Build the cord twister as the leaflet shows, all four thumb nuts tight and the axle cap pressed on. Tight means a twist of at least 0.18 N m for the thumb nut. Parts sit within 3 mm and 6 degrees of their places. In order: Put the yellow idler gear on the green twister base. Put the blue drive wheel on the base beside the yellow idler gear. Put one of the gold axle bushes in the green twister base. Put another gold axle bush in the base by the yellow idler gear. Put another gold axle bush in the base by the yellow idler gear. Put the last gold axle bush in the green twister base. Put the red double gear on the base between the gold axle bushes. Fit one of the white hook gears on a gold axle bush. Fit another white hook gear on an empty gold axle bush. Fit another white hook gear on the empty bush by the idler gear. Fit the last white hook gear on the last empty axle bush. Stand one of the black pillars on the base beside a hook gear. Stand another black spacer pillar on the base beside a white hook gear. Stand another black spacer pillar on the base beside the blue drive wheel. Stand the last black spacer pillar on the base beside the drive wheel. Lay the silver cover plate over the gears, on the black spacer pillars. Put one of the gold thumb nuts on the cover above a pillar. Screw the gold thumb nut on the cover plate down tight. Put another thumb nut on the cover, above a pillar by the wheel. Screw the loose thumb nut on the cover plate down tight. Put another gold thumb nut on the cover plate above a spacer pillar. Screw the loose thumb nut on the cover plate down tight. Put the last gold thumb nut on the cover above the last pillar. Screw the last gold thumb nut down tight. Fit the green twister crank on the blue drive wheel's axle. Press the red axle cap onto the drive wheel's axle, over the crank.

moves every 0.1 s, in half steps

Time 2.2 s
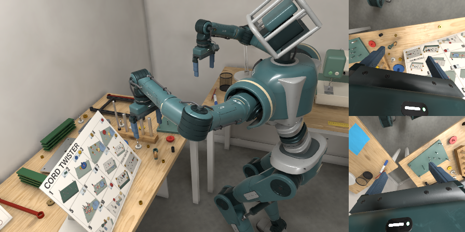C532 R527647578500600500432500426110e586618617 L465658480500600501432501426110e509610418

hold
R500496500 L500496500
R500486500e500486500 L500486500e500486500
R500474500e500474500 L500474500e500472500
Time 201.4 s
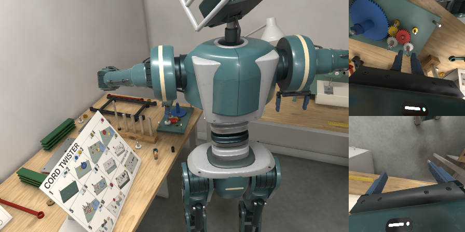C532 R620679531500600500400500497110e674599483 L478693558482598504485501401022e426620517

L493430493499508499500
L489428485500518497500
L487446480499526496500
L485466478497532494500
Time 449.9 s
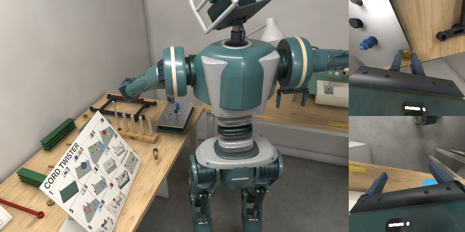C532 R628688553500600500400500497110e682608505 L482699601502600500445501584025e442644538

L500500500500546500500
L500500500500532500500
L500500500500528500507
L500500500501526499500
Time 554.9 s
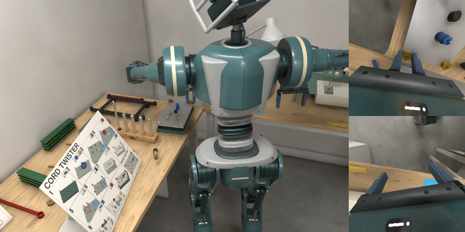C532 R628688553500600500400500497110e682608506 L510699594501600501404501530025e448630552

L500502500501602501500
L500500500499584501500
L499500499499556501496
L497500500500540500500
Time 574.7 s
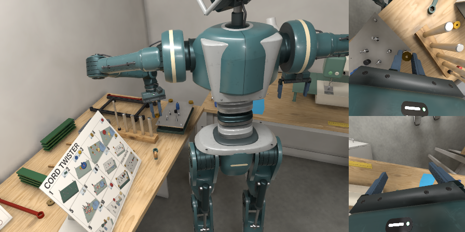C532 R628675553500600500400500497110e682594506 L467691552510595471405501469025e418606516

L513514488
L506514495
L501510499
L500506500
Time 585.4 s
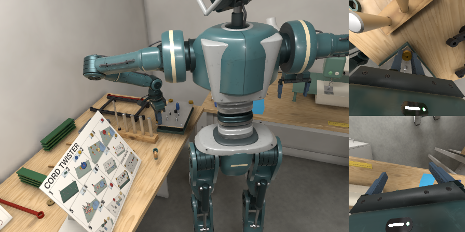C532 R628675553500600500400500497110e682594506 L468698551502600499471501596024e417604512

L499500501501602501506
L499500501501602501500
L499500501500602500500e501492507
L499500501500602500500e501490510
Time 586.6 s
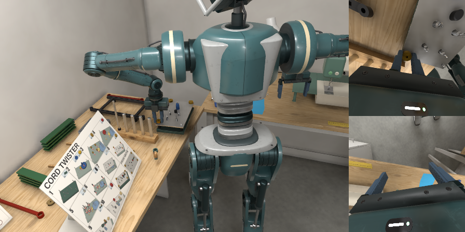C532 R628675553500600500400500497110e682594506 L467698551499600499598501481023e417602515

hold
hold
L500500500500500500515
L500500500500500500510
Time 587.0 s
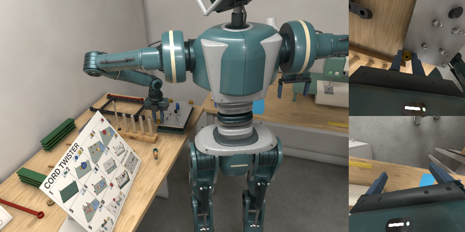C532 R628675553500600500400500497110e682594506 L467698551499600499598501480030e417602515

hold
hold
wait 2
L500500500500498500500
L500500500500480500500e500496503
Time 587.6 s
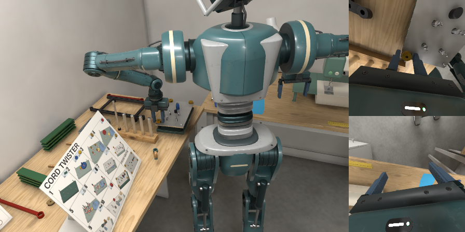C532 R628675553500600500400500497110e682594506 L467698551499600499598501483033e417602515

L500500500500458500500e501498501
L500500500500432500500e500502497
L499502499500410500500e499504496
L500500500500402500500e497504494
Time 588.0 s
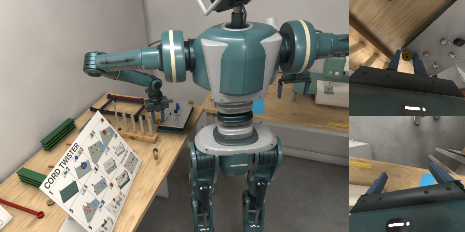C532 R628675553500600500400500497110e682594506 L467698551500600499592501538033e417602515

L500498500500400500500e499504493
L500500500500398500500e500504494
L500502500500396500500e499506496
L500500500500398500500e499506496
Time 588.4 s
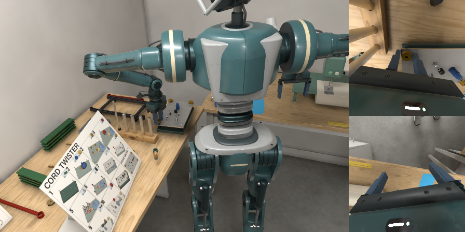C532 R628675553500600500400500497110e682594506 L467698551501600499539501592033e417603514

L500498500500398500500e499504496
L501500499500400500500
L501502499500398500500
L500500500500396500500
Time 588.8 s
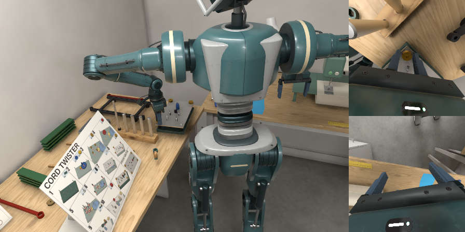C532 R628675553500600500400500497110e682594506 L468698551501600500463501593033e417604512

L499500501500398500500
L499500499500398500500
L499500499500400500500
L500500500500398500500
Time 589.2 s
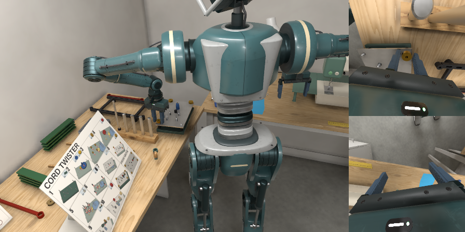C532 R628675553500600500400500497110e682594506 L468698551501600501409501540033e417605511

L501500501500398500500e501500501
L501500501500398500500
L500502500500398500500
L500502500500398500500
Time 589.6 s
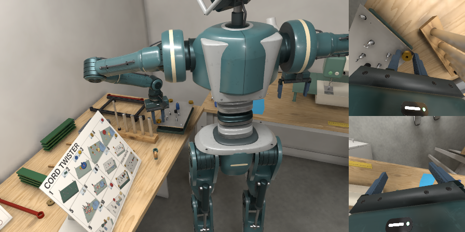C532 R628675553500600500400500497110e682594506 L468698551500600501407500464033e417606511

L499500501501398499500
L500500500501398499500
L500498500500398500500
L500498500500416500500e500500503
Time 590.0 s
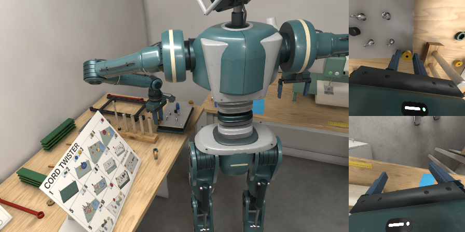C532 R628675553500600500400500497110e682594506 L467698552499600501457501410033e417607509

L500500500500434500500
L500500500500462500500
L499500499500486500500
L500500500
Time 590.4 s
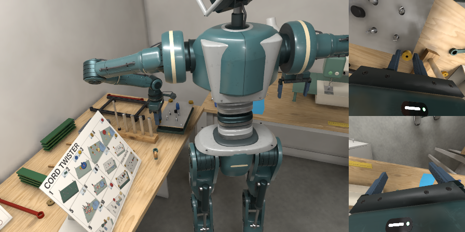C532 R628675553500600500400500497110e682594505 L467698551499600501480501402033e417607509

hold
L500500500500500500496
L500500500
hold
L500500500500500500496
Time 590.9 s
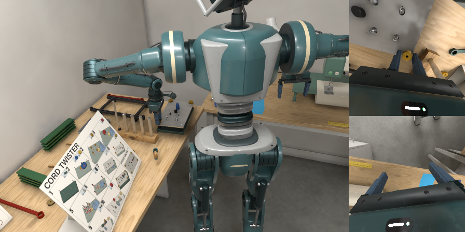C532 R628675553500600500400500497110e682594505 L467698551499600501480501402025e417607509

hold
L500500500500500500496
hold
L500500500500500500496
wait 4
L500500500500502500500
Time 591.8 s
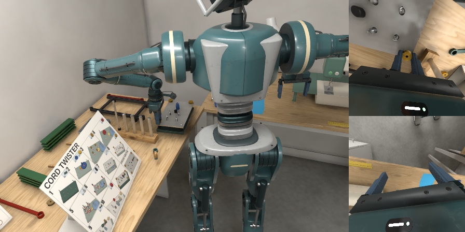C532 R628675553500600500400500497110e682594505 L467698551499600501480501402023e417607509

L500500500500520500500
L500500500500542500500
L500500500500568500500
L500500500500590500500
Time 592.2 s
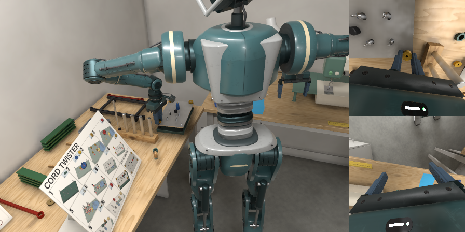C532 R628675553500600500400500497110e682594505 L467698551500600501444501417023e417607510

L500500500500600500500
L500500500500604500500
L500500500500602500500e502492509
L500500500500600500500
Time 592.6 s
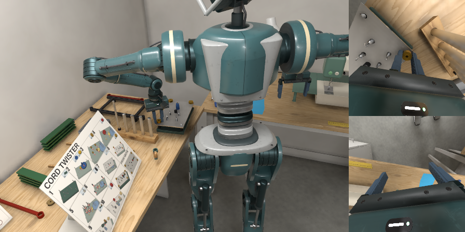C532 R628674553500600500400500497110e682594506 L468698551501600501402501481023e417606510

L500500500500600500500
L499500499499602501500
L499500499499604501500
L499500499500602500500
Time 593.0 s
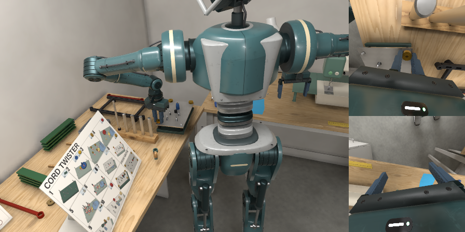C532 R628675553500600500400500497110e682594506 L468698551501600500417501556023e417605511

L499502499500602500500
L499500499500602500500e501490510
L499502499500604500500
L499502499501602501500
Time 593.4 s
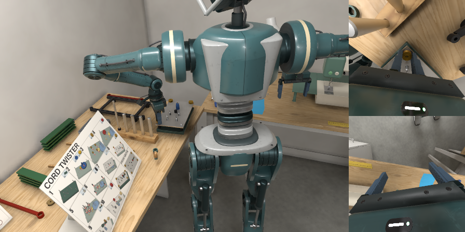C532 R628675553500600500400500497110e682594506 L468698550501600499480501598023e417604513

L499502499501602501500
L499502499500602500500
L499502499500602500500
L497500500500602500500
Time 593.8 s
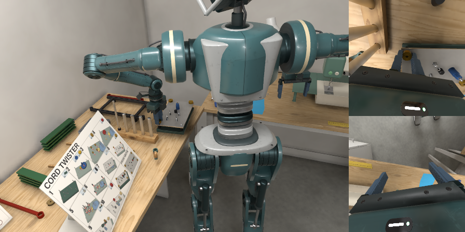C532 R628675553500600500400500497110e682594506 L467698550501600499554501584023e417603513

L499500501500602500500
L499500501501604501500e502492511
L499500501501604501500
L500500503500600500500
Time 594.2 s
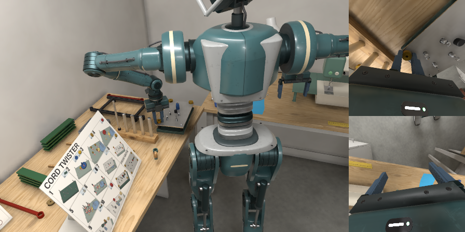C532 R628675553500600500400500497110e682594505 L467698550500600499598501521023e417602514

L500500503500586500500
L499500501501566501500
L500498503501538501500
L501498501500514500500
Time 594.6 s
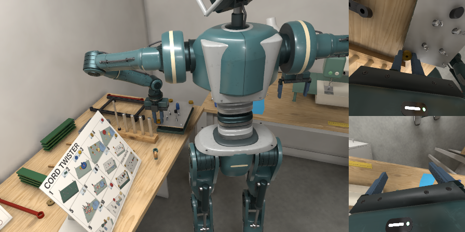C532 R628675553500600500400500497110e682594505 L467698551499600499598501480023e417601515

hold
hold
L501498501500500500515
L501498501500500500510
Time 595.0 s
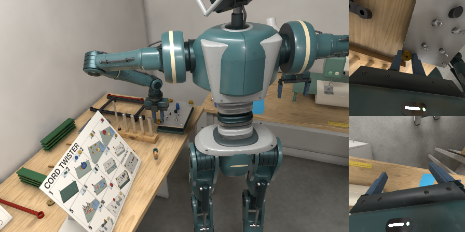C532 R628675553500600500400500497110e682594505 L467698551499600499598501479031e417601515

L500500500
hold
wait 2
L500500500500498500500
L500500500500480500500
